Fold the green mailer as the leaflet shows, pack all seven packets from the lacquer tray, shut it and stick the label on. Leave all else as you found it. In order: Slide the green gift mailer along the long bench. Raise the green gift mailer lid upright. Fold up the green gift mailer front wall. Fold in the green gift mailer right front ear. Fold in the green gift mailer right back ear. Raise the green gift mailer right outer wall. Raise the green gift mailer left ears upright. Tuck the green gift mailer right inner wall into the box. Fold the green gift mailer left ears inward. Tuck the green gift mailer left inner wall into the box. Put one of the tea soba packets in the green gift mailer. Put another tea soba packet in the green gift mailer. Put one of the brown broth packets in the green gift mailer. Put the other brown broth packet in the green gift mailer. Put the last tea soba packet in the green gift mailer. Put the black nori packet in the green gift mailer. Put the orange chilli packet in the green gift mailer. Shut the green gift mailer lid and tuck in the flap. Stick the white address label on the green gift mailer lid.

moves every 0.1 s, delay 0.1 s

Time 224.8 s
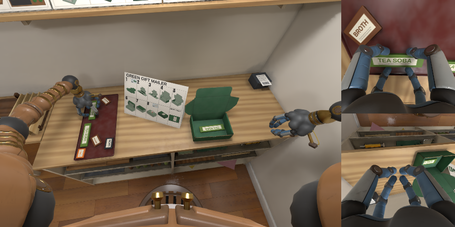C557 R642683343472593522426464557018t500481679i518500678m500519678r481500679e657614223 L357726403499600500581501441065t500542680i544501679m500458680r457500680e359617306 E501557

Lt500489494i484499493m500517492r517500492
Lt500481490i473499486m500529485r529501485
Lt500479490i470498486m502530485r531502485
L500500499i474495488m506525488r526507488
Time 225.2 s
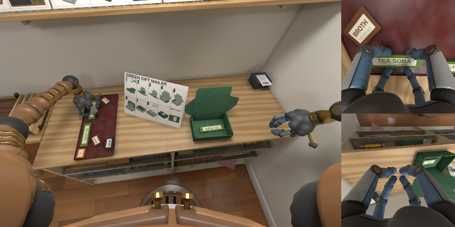C557 R642683343472593522426464557018t500481679i518500678m500519678r481500679e657614223 L357726403500600500581500441055t500539677i537505676m495464676r464494676e359617306 E501557

L500498499t500481492i478491490m509522490r521512491
L500495499m510522490r521513491
L499491500i478490490m511523490r521515491e498493502
L499487499i477489490r521516490
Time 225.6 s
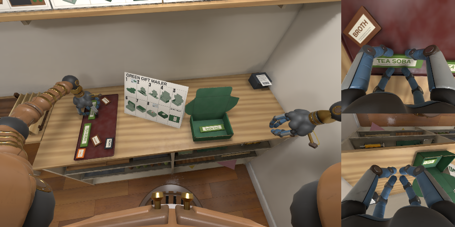C557 R642683343472593522426464557018t500481679i518500678m500519678r481500679e657614222 L357725403500600500581500441055t500539677i537505676m494465676r465493676e358616306 E501557

L500479498i477488490m512523489r521517490
L500472498t500480491i477487489m513523489r522518489
L499469497r521519489
L500473496i477486489m514522489r521521490e491487498
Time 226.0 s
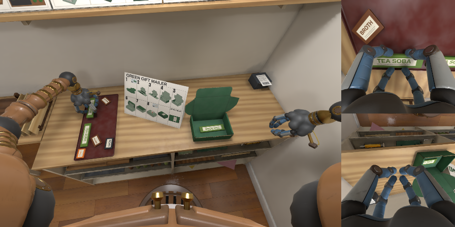C557 R642683343472593522426464557018t500481679i518500678m500519678r481500679e657614222 L357717403499600500581501441055t500540677i537505676m495465676r464494676e355613303 E501557

L500484498i476485488m515522489r521522489
L500494499
Lt500481491i476484488m516522489r521522489
hold
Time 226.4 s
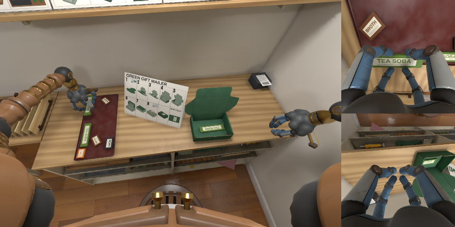C557 R642683343472593522426464557018t500481679i518500678m500519678r481500679e657614223 L357710402499600500581501441055t500540677i537505676m495465676r464494676e352609302 E501557

L502499498500501500500i476482488m517522489
L513498493500504500500
L526498488500507500500t499480491m519522488
L537497485500510500500e497502493
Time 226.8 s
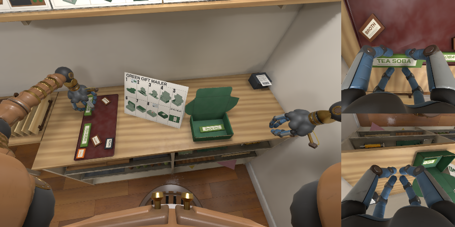C557 R642683343472593522426464557018t500481679i518500678m500519678r481500679e657614222 L359710401499600500579501439056t500540677i537504676m495465676r464494676e352609301 E501557

L543497483500513500500t499480491i476481488m520523488e497500494
L547497479500515499500e497501495
L551497477499516499500t499480491i476480488m521523488e499502496
L554496475499517499500e500502499
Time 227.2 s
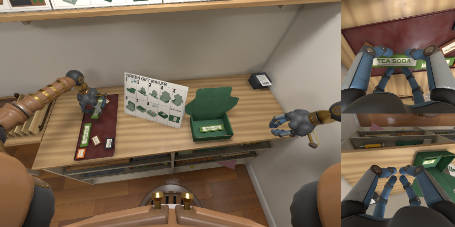C557 R642683343472593522426464557018t500481679i518500678m500519678r481500679e657614223 L380709393499600501564501423056t500540677i537504676m495465676r464494676e349610296 E501557

L558496473499519499500e501501501
L561496471500521500500e503502504
L565496469500522500500e507502510
L567497468499522499500e510502515
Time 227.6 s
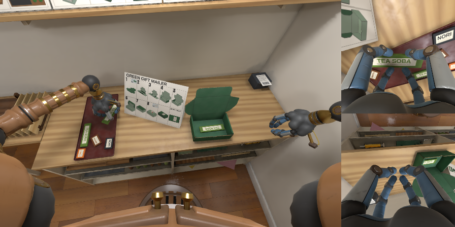C557 R642683343472593522426464557018t500481679i518500678m500519678r481500679e657614223 L406707381499600501539502408056t500540677i537504676m495465677r464494676e350611298 E501557

L569497469499523499500e515503521
L572495470499523499500e520504527
L574493471499523499500e526504533
L575493472499522499500e531504537
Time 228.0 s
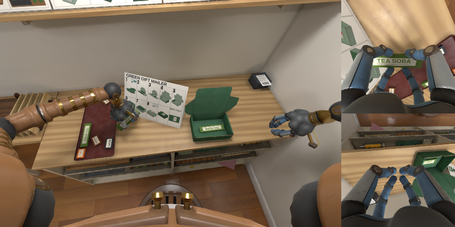C557 R642683343472593522426464557018t500481679i518500678m500519678r481500679e657614223 L433706369499600501509501400056t500540677i537504676m495465677r464494676e355612305 E501557

L575494472499522500500
L574495474500521500500
L572496476500520499500e548507538
L571497479499518499500e553506537
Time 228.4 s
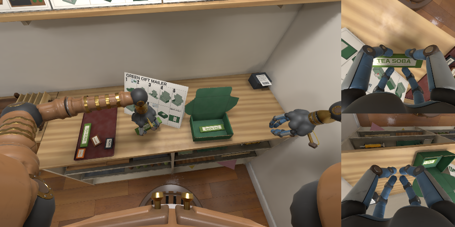C557 R642683343472593522426464557018t500481679i518500678m500519678r481500679e657614223 L470704356499600501472500404056t500540677i537504676m495464677r464494676e376615325 E501557

L570497481499517499500e558507534
L568496484500515499500e559506530
L565496489501514499500e560503526
L563496498500511499500e561501522
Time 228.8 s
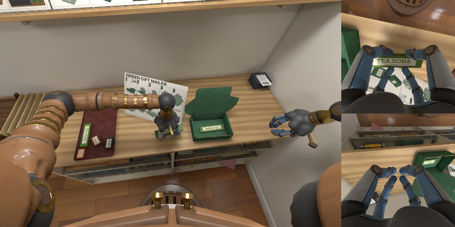C557 R641683343472593522426464558018t500481679i518500678m500519678r481500679e657614223 L497703349499600500452499413056t500540677i537504676m495464677r464494676e395617336 E501557

L562497508500508499500e561499519
L562498516500507498500t499480490e562497516
L562498521501506498500e563495512
L562498523501504499500t499480490e565493508
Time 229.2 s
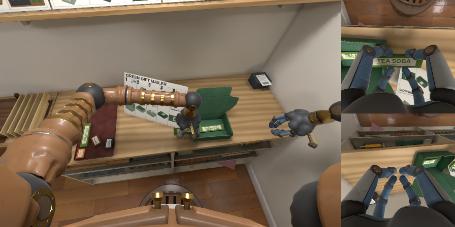C557 R641683343472593522426464558018t500481679i518500678m500519678r481500679e656614223 L529702353499600499438499421056t500539677i537504676m495464677r464494676e430615346 E501557

L561500522501503499500t499480491m521524487e566492504
L559507521e565495498
L554517519e563500491
L537536515e549510485
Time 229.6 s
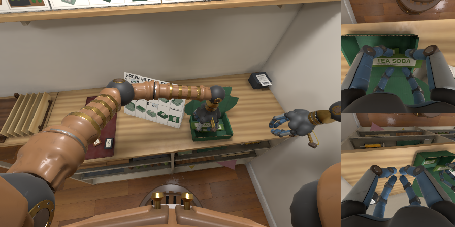C557 R641683343472593522426464558018t500481679i518500678m500519678r481500679e656614222 L555704362499600499435498424056t500539677i537504676m496464677r464494676e459613345 E501557

L517550511502500498500e533518482
L503542506t499480491e517516486
L498523503t499480491
L497508502t499480491
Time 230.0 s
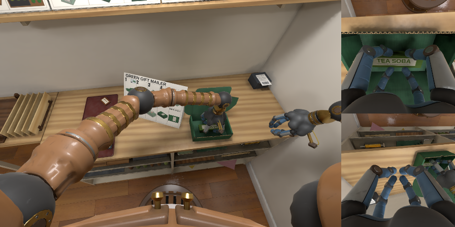C557 R640683343472593522426464557018t500481679i518500678m500519678r481500679e656614222 L563722366499600499435499424056t500539677i537504676m496464677r464494676e468619339 E501557

Lt499480491
Lt499480491
Lt499480491
Lt499480491r522522489
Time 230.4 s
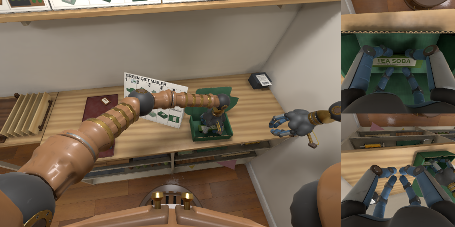C557 R641683343472593522426464557018t500481679i518500678m500519678r481500679e656614222 L563723366500600500435500424056t500539677i537504676m496464677r464494676e468620339 E501557

Lt499480491
L498498499t499480491
L497498499t499480491
Lt499480491
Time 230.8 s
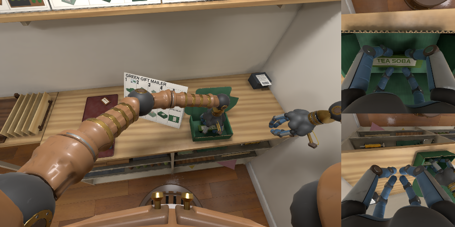C557 R641683343472593522426464557018t500481679i518500678m500519678r481500679e656614222 L563723366500600500435500424056t500539677i537504676m496464677r464494676e467620339 E501557

Lt499480491
Lt499480491
Lt499480491
Lt499489496i487491495m510513495r512511496
Lt500501500i499500500m500501500r501500500
Li501500500m500499500r499500500
Lt500501500i502499500m501499500r499501500
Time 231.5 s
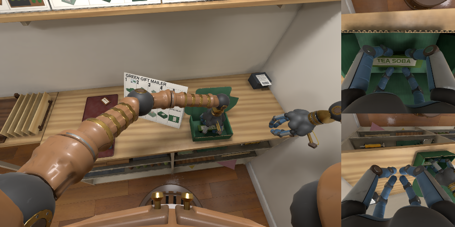C557 R641683343472593522426464557018t500481679i518500678m500519678r481500679e656614222 L563723366500600500435500424057t500540677i538505677m495464677r464493677e467620339 E501557

Lt500502500i502498500m501498500r498502500
Lt500503500i503498500m501498500r498502500
Lt500510500i511496501m503487500r488505501
Lt500514501i517495502m505482501r482505502
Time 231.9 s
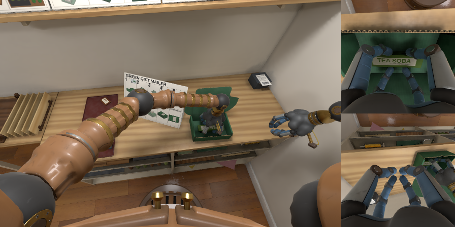C557 R641683343472593522426464557018t500481679i518500678m500519678r481500679e656614222 L563723366500600500435500424063t500543678i540505677m495461677r461493677e467620339 E501557

Lt500510501i513496501m504486501r485505501
Lt500503501i506498501m502494501r493503501
hold
hold
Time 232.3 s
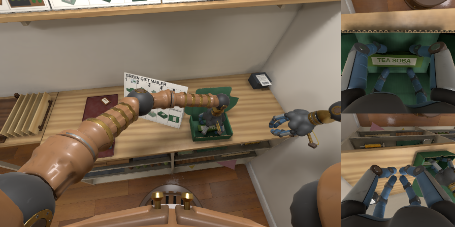C557 R641683343472593522426464557018t500481679i518500678m500519678r481500679e656614222 L563723366500600500435500424090t500554679i555500679m499446679r445499679e467620340 E501557

Lm501500500
Lt500501500
L499494498
L499485498
L498470496
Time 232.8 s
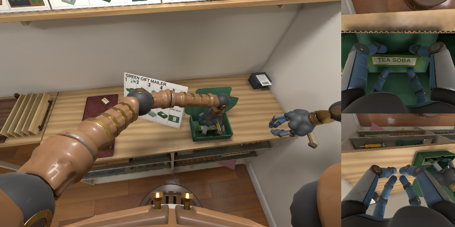C557 R641683343472593522426464557018t500481679i518500678m500519678r481500679e656614222 L563720366500600500435500424090t500555679i555500679m500446679r445500679e466619340 E501557

L497454491e491482513
L485453487e479483515
L465467485e462492512
L446482484e447500508
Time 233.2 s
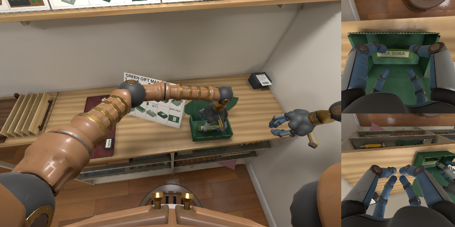C557 R641683343472593522426464557018t500481679i518500678m500519678r481500679e656614222 L558704362501600501435501424090t500555679i555500679m500446679r445500679e459613345 E501557

L434489483e437504503
L430495481499501500500e434505498
L432499478500502500500e435505493
L435502477501503499500e437503489
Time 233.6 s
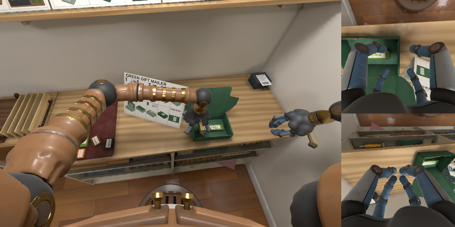C557 R641683343472593522426464557018t500481679i518500678m500519678r481500679e656614222 L532700355502600502435503424090t500555679i555500679m500446679r445500679e431614347 E501557

L435503478501504499500e435501484
L433503484501504499500e434497481
L430504492501504499500e433492477
L428504498501504499500e433488473
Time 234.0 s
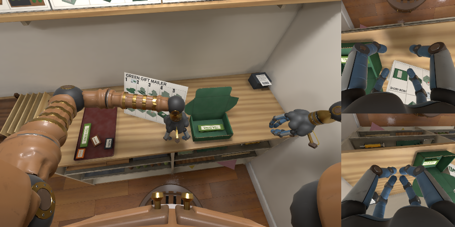C557 R641683343472593523426464557018t500481679i518500678m500519678r481500679e656614222 L504701348505600505431507428090t500555679i555500679m500446679r445500679e401615340 E501557

L428503500501504498500e434483468
L428503501502504498500e436479465
L428501502502503498500e440476461
L428501502501503498500e444474458
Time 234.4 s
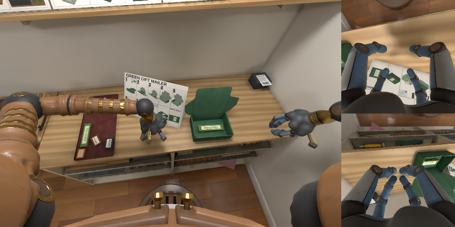C557 R642683343472593522426464557018t500481679i518500678m500519678r481500679e657614222 L473703349509599508427512433090t500555679i555500679m500446679r445500679e371608325 E501557

L428503502501504498500e449472455
L428504503502504498500e455471454
L429503505502503498500e462471456
L431503506502503498500e468471459
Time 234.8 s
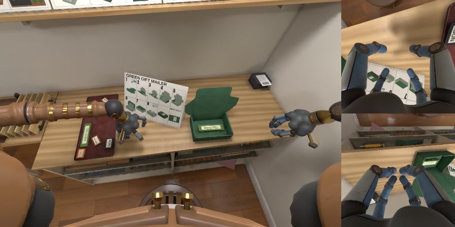C557 R642683343472593523426464557018t500481679i518500678m500519678r481500679e657615223 L442704351513599510423517438090t500555679i555500679m500446679r445500679e348596305 E501557

L433502506502503498500e474472462
L436502504502503498500e480473467
L438503504
L443504503501502499500
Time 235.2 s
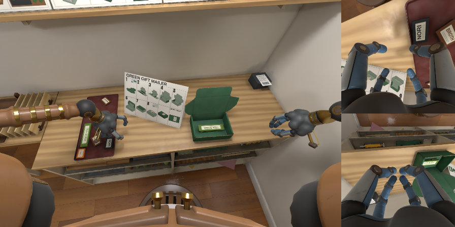C557 R642683343472593522426464557018t500481679i518500678m500519678r481500679e657614223 L411706354517598512421521442090t500555679i555500679m500446679r445500679e334581285 E501557

L449505501501502499500
L456507501
L465512500e497497492
L477512500
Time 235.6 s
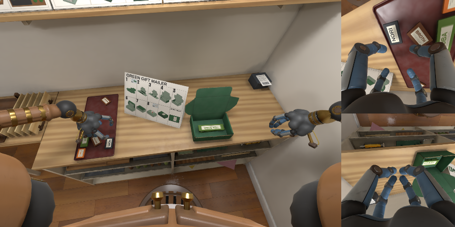C557 R642683343472593522426464557018t500481679i518500678m500519678r481500679e658614223 L393708355519597513420523444090t500555679i555500679m500446679r445500679e332577278 E501557

L490506500
hold
hold
hold
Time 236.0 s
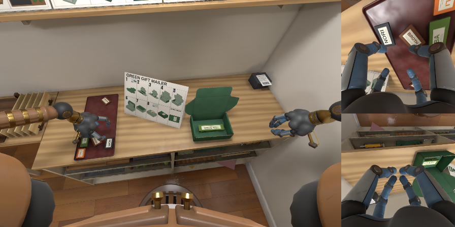C557 R642683343472593522426464557018t500481679i518500678m500519678r481500679e658614223 L389711355518597513420522444090t500555679i555500679m500446679r445500679e331577277 E501557

hold
L501499499
hold
L501500499
hold
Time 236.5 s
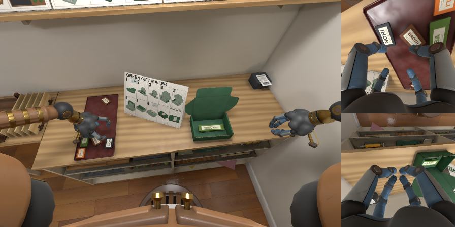C557 R642683343472593522426464557018t500481679i518500678m500519678r481500679e658614223 L389711355518598513420522444090t500555679i555500679m500446679r445500679e331577277 E501557

hold
hold
L500517498e502518498
L500532497e504539490
L499528498e504535490
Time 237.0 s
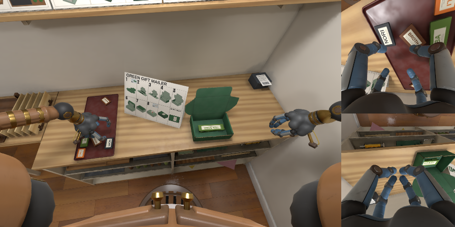C557 R642683343472593522426464557018t500481679i518500678m500519678r481500679e657614223 L389716355518598513420522444090t500555679i555500679m500446679r445500679e332586276 E501557

L498514499501499500500e503517496
L500506500e502507501
L504506501
L509506503t500504502
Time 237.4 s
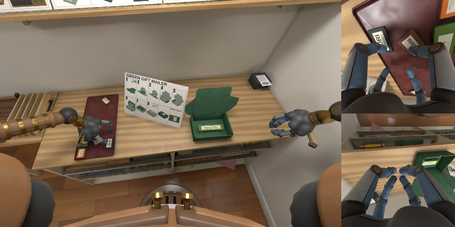C557 R642683344472593523426464557018t500481679i518500678m500519678r481500679e657615224 L389721355517598513421522443087t500552677i555500679m500446679r445500679e333590275 E501557

L514505505t500504502
L513502504
L508498502
L501494498501500499500t500501502
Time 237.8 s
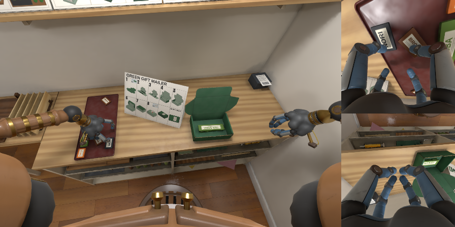C557 R642683344472593522426464557018t500481679i518500678m500519678r481500679e657615224 L393721357516598512420520443091t500556679i555500679m500446679r445500679e334590278 E501557

L494490493499500501500t500500501
L485489488496500505500t500499500
L479492484493500509500t500498499
L479495485492500510500
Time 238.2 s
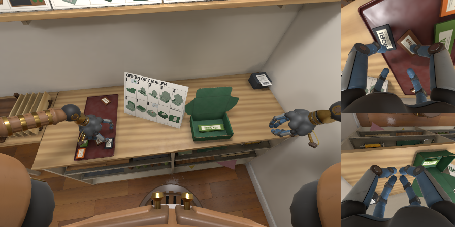C557 R642683343472593522426464557018t500481679i518500678m500519678r481500679e657614223 L390717354512599509420516443092t500556680i555500679m500446679r445500679e333586278 E501557

L482497488493500509500
L489498493496500506500
hold
hold
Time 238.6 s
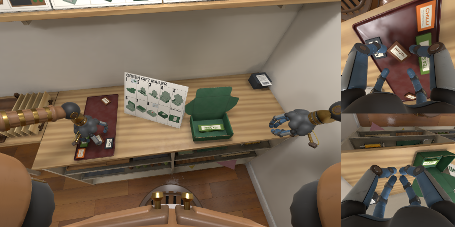C557 R642683343472593522426464557018t500481679i518500678m500519678r481500679e657614223 L382716348500600500419500442090t500555679i555500679m500446679r445500679e333581282 E501557

hold
L499514498
L498528497e504534491
L499527497e504534490
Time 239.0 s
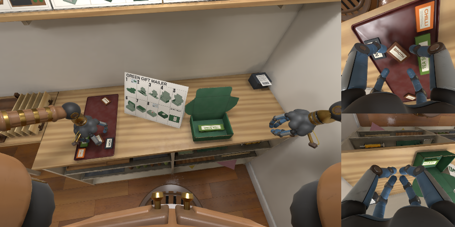C557 R642683343472593522426464557018t500481679i518500678m500519678r481500679e657614223 L382718349500600500419500442090t500555679i555500679m500446679r445500679e334583282 E501557

L499517498
L500508499
hold
hold
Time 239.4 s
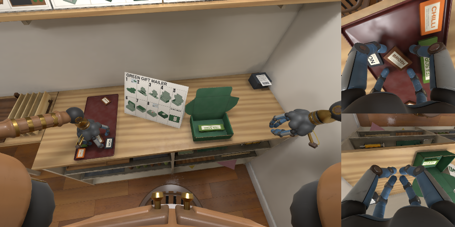C557 R642682343472593522426464557018t500481679i518500678m500519678r481500679e658614223 L382726348500600500419500442089t500555679i555500679m500446678r445500679e335592280 E501557

Lm500499501
Lt500497500i498500501m500502501r502500501
Lt500491499i492500500m500507500r508500500
Lt500487500i488499500m500512500r512500500
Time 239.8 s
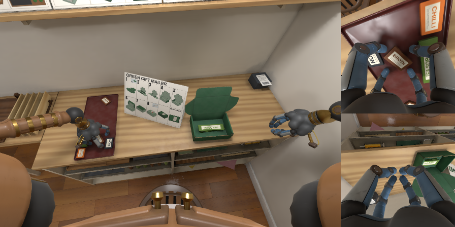C557 R642683343472593522426464557018t500481679i518500678m500519678r481500679e657614223 L382726348500600500419500442084t500551679i554501679m500447679r446500679e335592280 E501557

Lt500488500i488499500m500512500r512500500
Lt500488500i488500500m500512500r512500500
Lt500488500i501500500m500512500r499500500
L499504499t500488500m500512500
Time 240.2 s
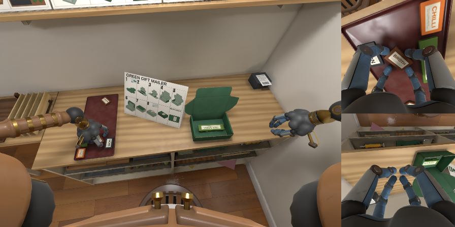C557 R642683343472593522426464557018t500481679i518500678m500519678r481500679e657614224 L381726348500600500419500442054t500536679i545500679m500462679r454500680e335592280 E501557

Lt500501500m500512500
Lt500501500i499501500m500506500r501500500
L500502499t500490495i487500496m500511494r514500496
L498499498t500479491i475500491m500519489r526500491
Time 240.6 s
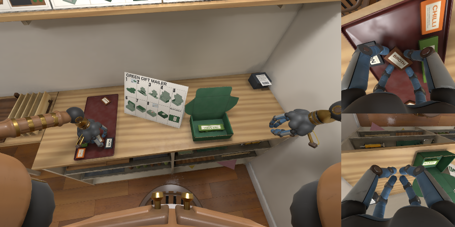C557 R642683343472593522426464557018t500481679i518500678m500519678r481500679e657614223 L382726348500600500419500442046t500534679i546500679m500469679r455500679e335592280 E501557

L499494499t500474487i468500486m500528483r533500485
L500487499r532502486
L500478497t500477488i469502487
L500472497m499529484
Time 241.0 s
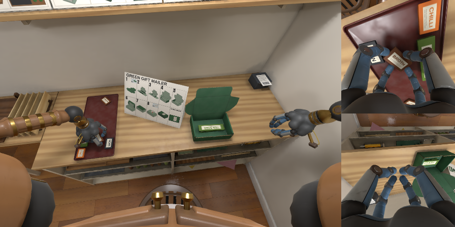C557 R642682343472593522426464557018t500481679i518500678m500519678r481500679e658614223 L382721348500600500419500442044t500532679i544499678m500469678r456499678e334589278 E501557

L500471498
L501474498
L501484500
hold
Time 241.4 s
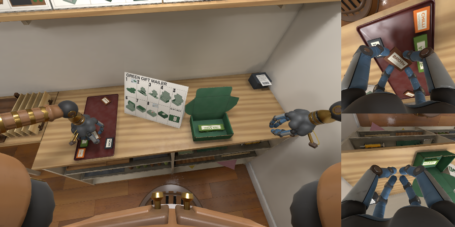C557 R642683343472593522426464557018t500481679i518500678m500519678r481500679e657614223 L382710348500600500419500442044t500532679i544499678m500469678r456499678e332582277 E501557

L500500499
Li469503487r531503486
hold
hold
L515498498500499500500e503501509
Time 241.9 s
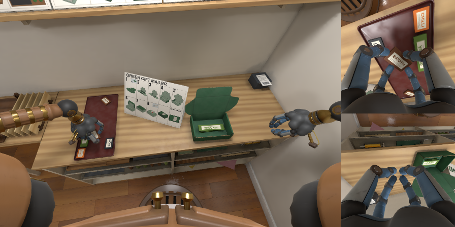C557 R642682343472593522426464557018t500481679i518500678m500519678r481500679e658614223 L382710348500600500419500442044t500532679i544499678m500469678r456499678e332582277 E501557

L530497498500498500500
L542496499500498500500
L548496500500498500500
L556496500500498500500i469504486r531504486e514517529
